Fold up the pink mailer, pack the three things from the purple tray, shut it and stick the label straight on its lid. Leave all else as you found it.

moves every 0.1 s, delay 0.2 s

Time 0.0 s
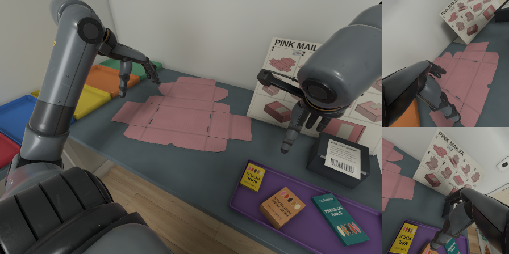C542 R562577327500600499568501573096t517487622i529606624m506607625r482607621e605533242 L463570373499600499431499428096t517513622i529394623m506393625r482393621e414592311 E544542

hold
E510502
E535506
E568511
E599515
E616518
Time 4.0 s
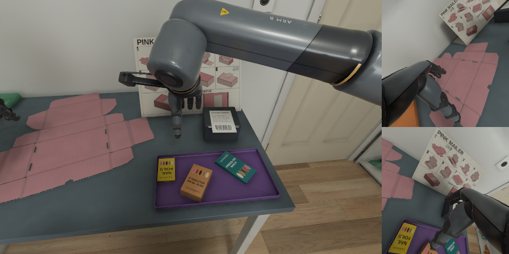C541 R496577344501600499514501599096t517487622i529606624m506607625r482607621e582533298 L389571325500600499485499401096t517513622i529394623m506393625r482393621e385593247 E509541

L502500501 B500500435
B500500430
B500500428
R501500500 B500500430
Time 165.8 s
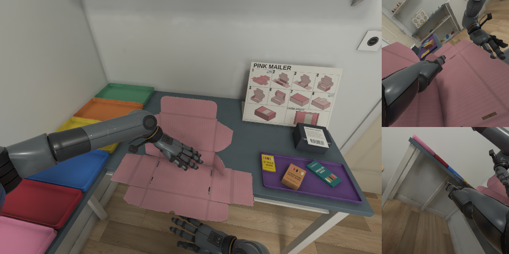C541 R506685303465592520420460545029t558603574i533643597m506653602r478644597e569627204 L484644359499600500401499513027t558397574i533361601m506347601r478356597e404577301 E509541

Li500501500
R501499499 Li500497496
hold
hold
hold
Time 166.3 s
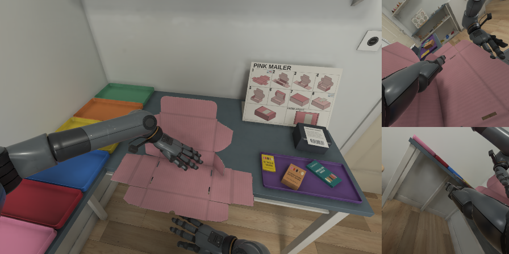C541 R506684303465592520420460545029t558603574i533643597m506653602r478644597e569627204 L484644359499600500401499513027t558397574i533360601m506347601r478356597e404577301 E509541

Lt503502501i500499498
Lt518519511i499507506m500507506r500502502
Lt521547530i498518515m500521516r501510509
Lt500576544i497526518m500531518r502518515
Lt458591540i497524514m500530515r503529519
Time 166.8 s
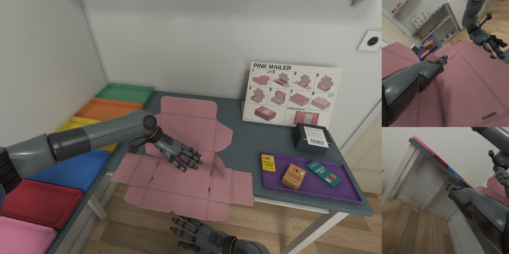C541 R506684303465592520420460545029t558603574i533643597m506653602r478644597e569627204 L484644359499600500401499513034t574413584i532369609m506355608r478359600e404577301 E509541

Lt441574522m500523509
Lm500516504r502516507
Lt480520497m500510502r501509504
Lt491508497
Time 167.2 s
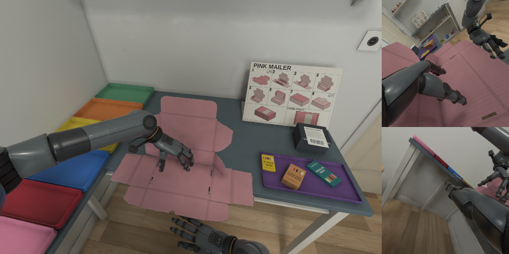C541 R506684303465592520420460545029t558603574i533643597m506653602r478644597e569627204 L484644359499600500401499513096t526505625i529395624m506388624r481387619e404577301 E509541

hold
hold
Lr500501500
hold
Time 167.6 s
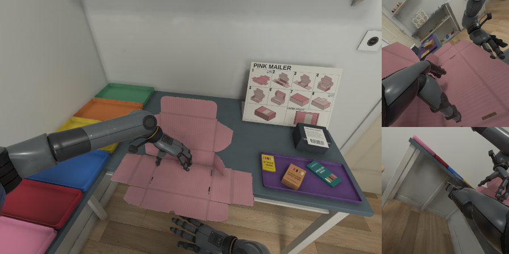C541 R506684303465592520420460545029t558603574i533643597m506653602r478644597e569627204 L484644359499600500401499513096t518513622i529395624m506393625r482393621e404577301 E509541

L500501500
L500507500
L500514500
L499517501
L499515501
L501512500
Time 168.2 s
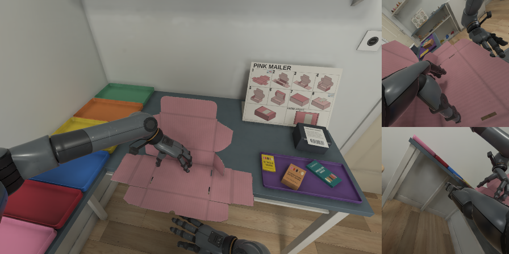C541 R506684303465592520420460545029t558603574i533643597m506653602r478644597e569627204 L484650359499600500401499512096t518513622i529395624m506393625r482393621e405579301 E509541

L500509500
L500508500
L500508500
L500508500
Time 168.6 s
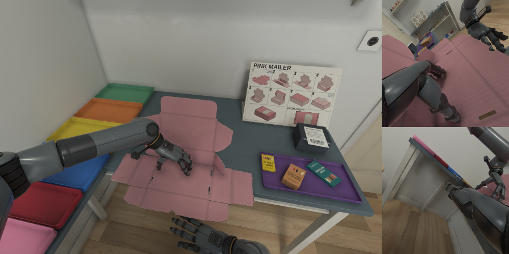C541 R506684303465592520420460545029t558603574i533643597m506653602r478644597e569627204 L484653359499600500401499513096t517513622i529395624m506393624r482393621e406581301 E509541

R500501501499500500500
hold
Lm500499501
Lt499500500
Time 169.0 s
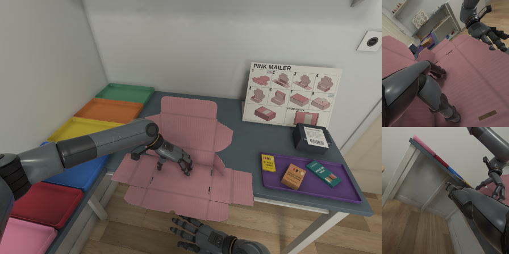C541 R506685303465592520420460545029t558603574i533643597m506653602r478644597e569627205 L485653360501600501401501513096t517513622i529395624m506393624r482393621e407582301 E509541

hold
hold
Lm500499502
hold
hold
Lm500498501
L500508500
hold
hold
hold
Lm500497500
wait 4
Lm500497501
Lt501500500
hold
Lm500496500
hold
hold
hold
Lt499500500
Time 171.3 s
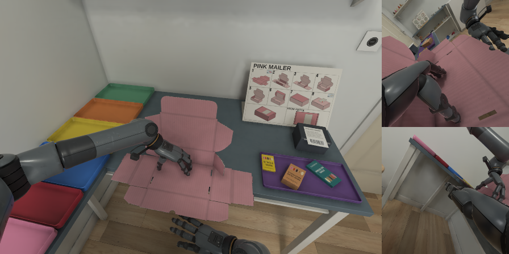C541 R506684303465592520420460545029t558603574i533643597m506653602r478644597e569627205 L485653360502600501401501513096t517513622i529395624m506393625r482393621e407582301 E509541

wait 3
Lm500496500
hold
hold
Lt500499500
hold
R500499501 Lt501499500
R500495499500500499500 L501509499t501498500
R500492497499500498500 Lt501497500
R500491496 Lt501496501
R500491497499500499500
R500491498499500499500
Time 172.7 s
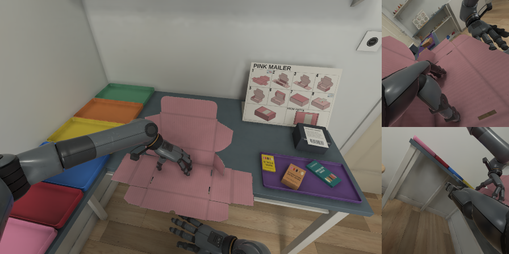C541 R506682302467592519419462545029t558603574i533643597m506653602r478644597e569626203 L485653360502600501401501513096t517511621i529395624m506393624r482393621e406582301 E509541

R501490499499500499500
R501488499499499498500
R501488500499499498500r500501500 Lt500498500
R502487501499499498500 Lt500498500
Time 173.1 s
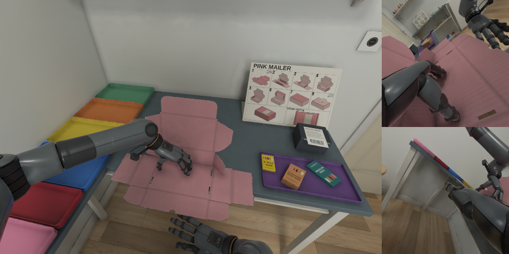C541 R506677300469593518418464545029t558603574i533643597m506653602r478643597e568626201 L485653360501600501401501513096t518510622i529395624m506392624r482393621e407582301 E509541

R502487502
R502487502499499499500 Lm500500501
R502486503499499499500 Lm500501501
R502486505499499498500r500502497e498501504 L500509499m500502501
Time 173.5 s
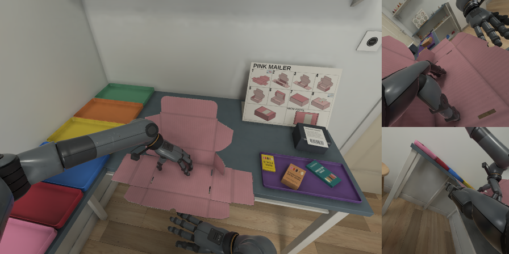C541 R507672300471594516417467545029t558603574i533643597m506653602r478643599e569626201 L485653360501600501401501512096t518510622i529395624m506389624r482393621e407582301 E509541

R502486506499499498500r500503496e497502506 Lm500503501
R502485507499499499500r500504495e499503507
R503485509499499499500r500504494 Lm500504502
R503486510499500498500r500503496 Lm500505502
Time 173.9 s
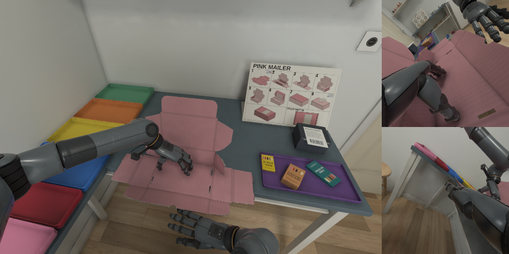C541 R507667301474596514415471543029t558603574i533643597m506653602r478642600e568627204 L485653360501600501401500512096t518510622i529395624m506390624r482393621e407582301 E509541

R503487511499500498500r500504495
R503487512499499498500r500503496 Lt499498501m500506502
R504487513499499498500r500504495
R504487513499500498500 Lm500507502
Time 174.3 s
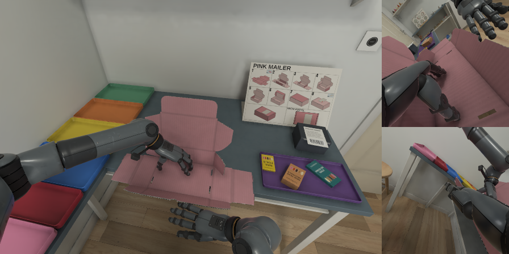C541 R509661304477597511413475543029t558603574i533643597m506653602r478643598e569628209 L485653360501600501401501512096t518510622i529395624m506390624r482393621e407582301 E509541

R503488513499501498500r499505494 Lt499497500
R503490513499501497500 Lm500507502
R503492514498501497500
R503493514498501498500r500502497 Lm500508502
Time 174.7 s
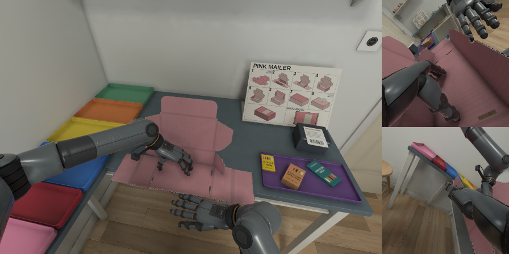C541 R510656308482598509412479543029t558603574i533643597m506653602r478644597e569630216 L485653360501600501401501512096t517511622i529395624m506391624r482393621e406582301 E509541

R502495514499500498500e507500518
R503496515499501497500r500502498e512499520 Lm500509502
R504497515498501497500e509499520
R503497514498501497500e504500518 Lm500510502
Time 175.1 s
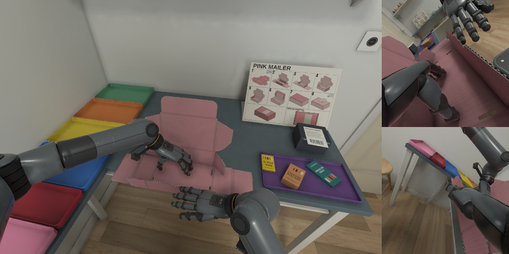C541 R512653313486599507411484543029t558603574i533643597m506653602r478643597e572630224 L485654360501600501401501512096t517510622i529395624m506391624r482393621e407582301 E509541

R503498513499501498500e500500515
R503500513498502498500r500503497
R503501512498502497500 Lm500510503
R502502511498503497500r500503497
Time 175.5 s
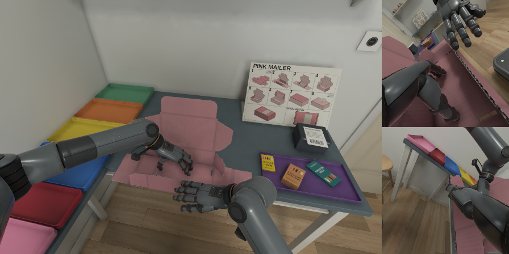C541 R513652318491599505410489543029t558603574i533643597m506653602r478644597e573630231 L485653360501600501401501512096t517510621i529395624m506391624r482393621e407582301 E509541

R502504510498503498500r500502497 Lm500511503
R502505510499502498500r500503496
R502506509499502498500r500501498
R501506508r500501498 Lt501499501m500511502
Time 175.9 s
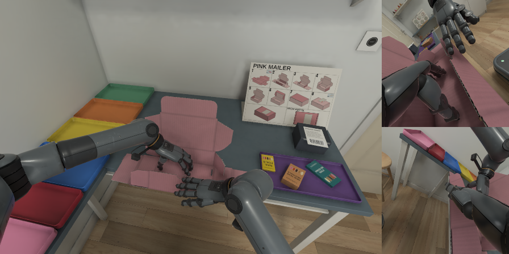C541 R514652322495600503411494545029t558603574i533643597m506653602r478646595e572630236 L485653360501600501401501512096t517509622i529395624m506392625r482393621e407582301 E509541

R501505507499502499500r500500499
R501504505
Rr500502497
Rr500501499
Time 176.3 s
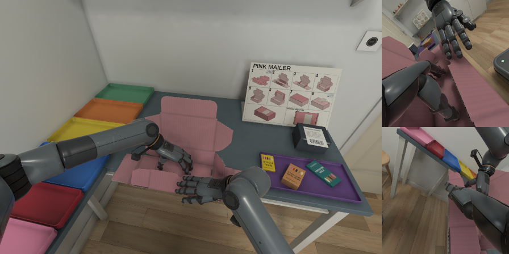C541 R514654324496600503411495546029t558603574i533643597m506653602r478645596e572629237 L485653360501600501401501512096t517510622i529395624m506393625r482393621e406582301 E509541

R501503502r500502497 Lm500511502
Rr500501498 Lt501499500
Rr500501498
Rr500500498
Rr500501497
Rr500500498
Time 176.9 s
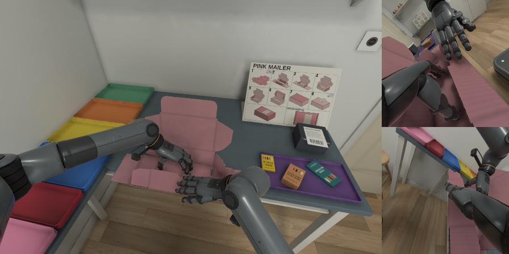C541 R514654324496600503411495546029t558603574i533643597m506653602r478645596e572629237 L485653360501600501401501512096t517510622i529395624m506393625r482393621e407582301 E509541

Rr500501496
hold
Rr500503494
Rr500501497
hold
Rr500499501
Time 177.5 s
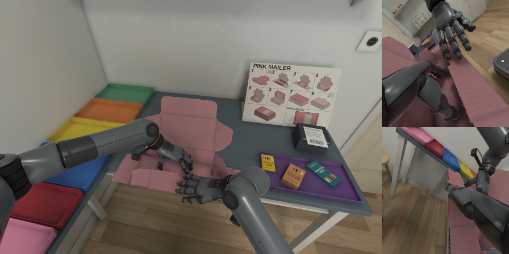C541 R514654324496600503411495546029t558603574i533643597m506653602r478647592e572629237 L485653360501600501401501513096t517510622i529395624m506393625r482393621e407582301 E509541

Rr500499502
Rr500498503
Rr500498503
Rr500498504
Rr500498504
Rr500497504
Rr501496505
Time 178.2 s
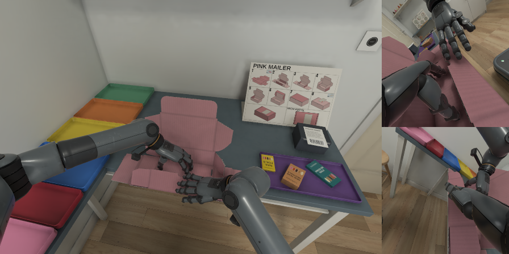C541 R514654324496600503411495546029t558603574i533643597m506653602r478647593e572629237 L485653360501600501401501513096t517510622i529395624m506393625r482393621e407582301 E509541

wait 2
Rr501496505
Rr500497503
Rr500497504 Lm500512501
hold
Rr500498503
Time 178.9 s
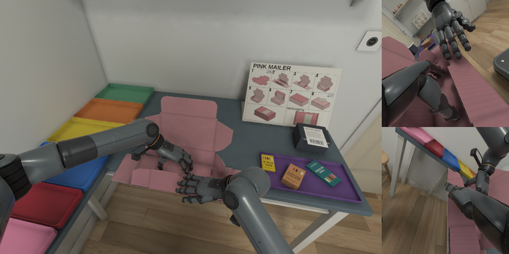C541 R514654324496600503412495546029t558603574i533643597m506653602r478646595e572629237 L485653360501600501401501513096t517510622i529395624m506393625r482393621e407582301 E509541

Rr501496505
Lm500511502
Rr501495506 Lt502498500
hold
Lm500510503
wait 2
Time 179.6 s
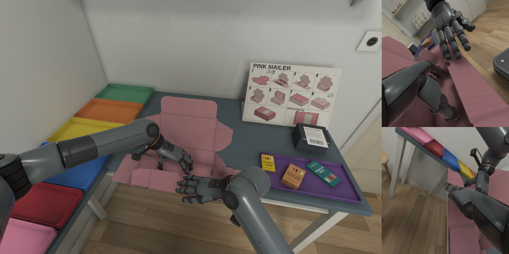C541 R514654324496600503412495546029t558603574i533643597m506653602r478645597e572629237 L485653360501600501401501513096t518509622i529395624m506393624r482393621e407582301 E509541

hold
Lt500499500m500510502
hold
Rr501496505
Lm500509502
Rr501496504
Rr501495505
Lt500499501
R500504502r501496504
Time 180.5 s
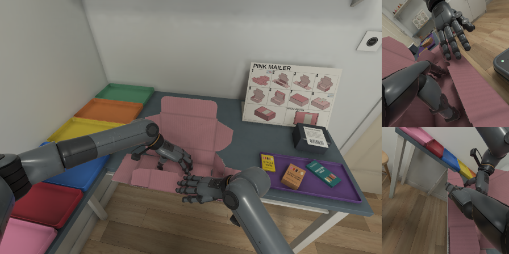C541 R514654324496600504412495546029t558603574i533643597m506653602r478644597e572630237 L485653360501600501401501513096t518509621i529395624m506393625r482393621e407582301 E509541

R501506503
R501507504r501497503
R501508504 Lm500508502
R501508505
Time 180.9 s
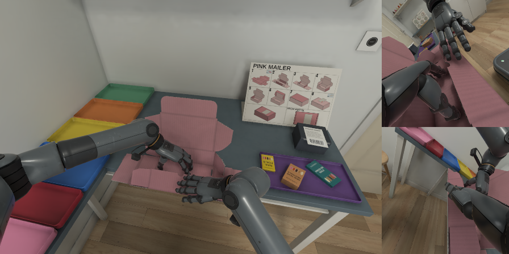C541 R514654325495600504412494546029t558603574i533643597m506653602r478644597e572630237 L485653360501600501401501512096t518509622i529395624m506394625r482393621e406582301 E509541

R501509505
R501509505
hold
hold
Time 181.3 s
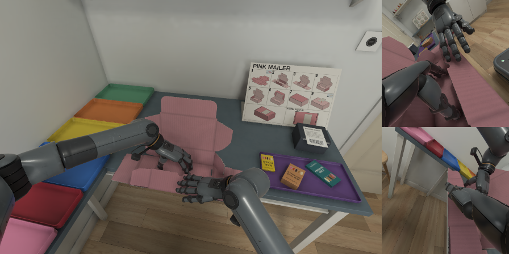C541 R514656326494600505411493546029t558603574i533643597m506653602r478645596e572629237 L485653360501600501401501512096t518509622i529395624m506394625r482393621e406582302 E509541

Rr501495505 Lm500507502
Rr501495506
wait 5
Rr501494506
hold
hold
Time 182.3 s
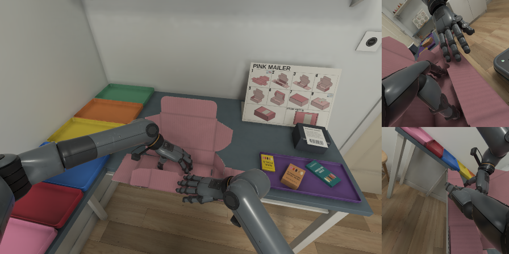C541 R514656326494600506411492545029t558603574i533643597m506653602r478644596e572630237 L485653360501600501401501512096t517508622i529395624m506393625r482393621e406582302 E509541

Lm500507501
Rr501494507
Lm500506501
hold
hold
hold
hold
hold
hold
Lm500506502
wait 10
Rr501493507
hold
hold
hold
Lm500506502
hold
hold
Rr501494507
hold
hold
Rr501494506
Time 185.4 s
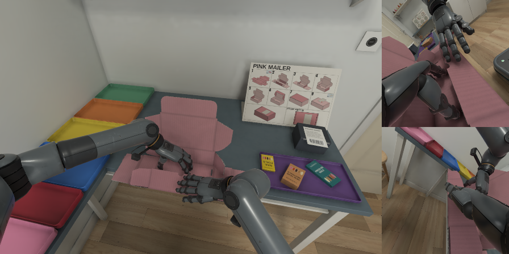C541 R514656326494600506411492545029t558603574i533643597m506653602r478644597e572630237 L485653360501600501401501512096t517508622i529395624m506393625r482393621e406582302 E509541

hold
Lm500505502
hold
Lm500505501
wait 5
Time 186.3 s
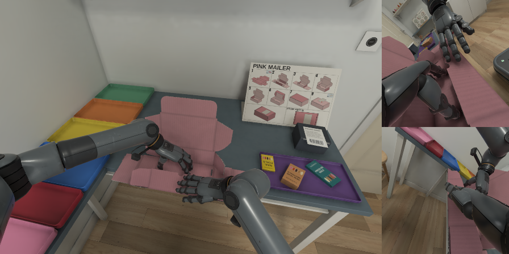C541 R514656326494600506411492545029t558603574i533643597m506653602r478644597e572630237 L485653360501600501401501512096t517508622i529395624m506393624r482393621e406582302 E509541

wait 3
Rr501494507
Rr501494507
hold
Rr501494506
Rr501495506
hold
Rr501494506
Rr501495505
Rr501495505
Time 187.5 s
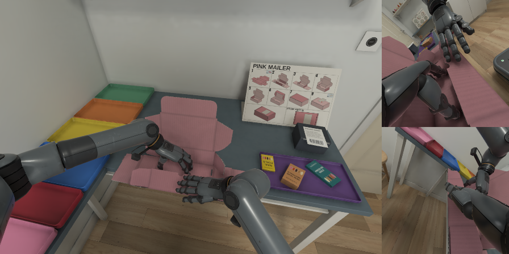C541 R514656326494600506411492545029t558603574i533643597m506653602r478645597e572630237 L485653360501600501401501512096t517508622i529395624m506393624r482393621e406582302 E509541

Rr501494506
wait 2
Lt501500500
hold
Lm500506502
Rr501493507
hold
Rr501493507
Rr501493507
Rr501493507
Rr501493508
Rr501492508
R501508504
R502510506r501493507
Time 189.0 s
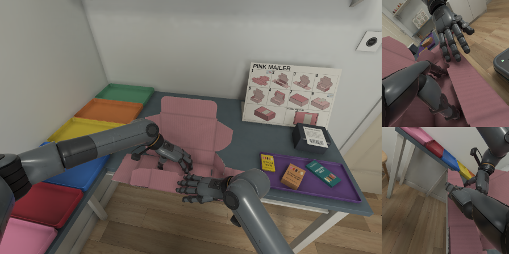C541 R514656326494600506411492545029t558603574i533643597m506653602r478644597e572630237 L485653360501600501401501512096t518508622i529395624m506393625r482393621e406582302 E509541

R502512506r501493508
R502513506r501492508
R501513506
Rr501492509
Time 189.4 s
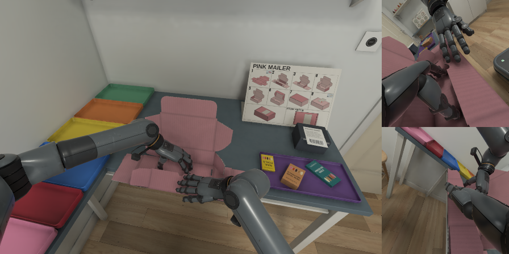C541 R514657327493600507411491545029t558603574i533643597m506653602r478645596e572629237 L485653361501600502401501512096t518508622i529395624m506393625r482393621e406582302 E509541

hold
hold
Rr502491509 Lm500505502
Rr501492509
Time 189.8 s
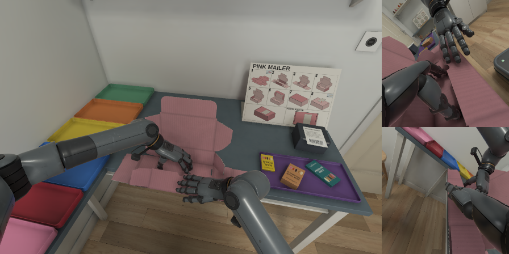C541 R514657327493599508411490545029t558603574i533643597m506653602r478645596e572630237 L485653361501600502401501512096t518508622i529395624m506393625r482393621e406582302 E509541

Rr501491509
hold
hold
hold
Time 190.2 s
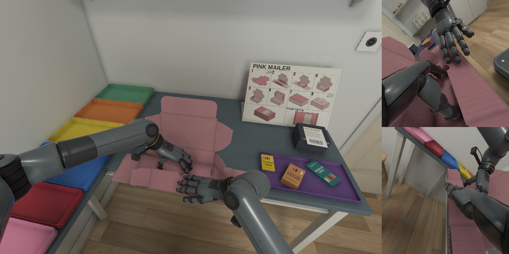C541 R514658328493599508411490545029t558603574i533643597m506653602r478645596e572630237 L485653361501600502401501512096t518508622i529395624m506393625r482393621e406582302 E509541

hold
Lm500506501
Rr502491510
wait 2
Rr502491509
Rr501492509
Lt500499500
Rr502491509
hold
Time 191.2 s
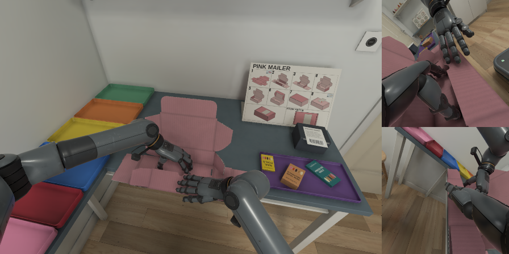C541 R514657328493599508411490545029t558603574i533643597m506653602r478645597e572630237 L485653361501600502401501512096t518508622i529395624m506393624r482393621e406582302 E509541

Rr502491508 Lm500505501
Rr502491509
Rr502490509
Rr502490510
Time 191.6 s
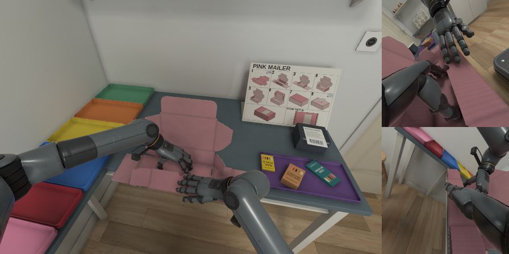C541 R514658328493599508411490545029t558603574i533643597m506653602r478645596e572629237 L485653360501600502401501512096t518508622i529395624m506393624r482393621e406582302 E509541

Rr502490510 Lm500506502
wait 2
Rr502490510
Rr502490510
hold
Rr502490511
Rr502490511 Lm500506502
Rr502489512
Rr502489511
Rr502489511
R502510504
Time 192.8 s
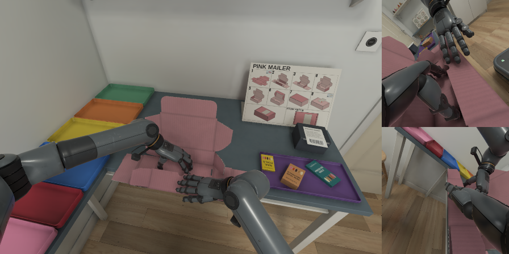C541 R514657328493599508411490545029t558603574i533643597m506653602r478644597e572630237 L485653360501600502401501512096t518508622i529395624m506393625r482393621e406582302 E509541

Rr502490510
R502506502r502490510
R501501500494502496500r502490510
R501497497494501497500r502490510
R501494494r502491509
R501492491497500499500r502492508 Lm500507502
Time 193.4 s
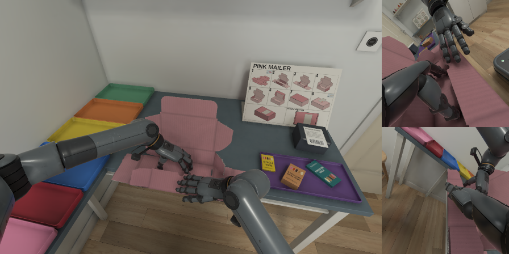C541 R514655326494600506411492545029t558603574i533643597m506653602r478642600e573629237 L485653360501600501401501512096t518508622i529395624m506393625r482393621e407582301 E509541

R501492488498499501500r501496503 Lt499500500
R500495484499500501500r501499500
R500498482500501501500r500501498e498501480
R499499481r501501499
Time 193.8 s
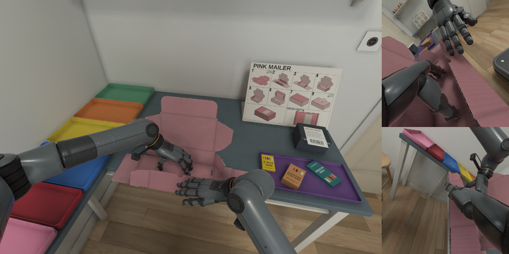C541 R514652320492600505411491544029t558603574i533643597m506653602r479636606e574629232 L485653360501600501401501512096t518509622i529395624m506393625r482393621e406582301 E509541

R498500480499503500500
R499502480499505500500r500505496
R501503481499505499500r499507494
R502505482499505499500r499506493
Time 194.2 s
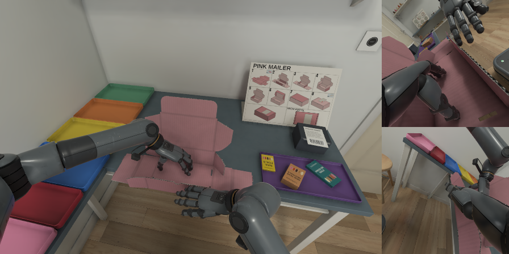C541 R514652311492600505413490548029t558603574i533643597m506653602r479638604e573629222 L485653360501600501401501512096t518509622i529395624m506393625r482393621e406582301 E509541

R504506485499505499500r500503496
R503505490499503499500 Lm500506502
R501503497
hold
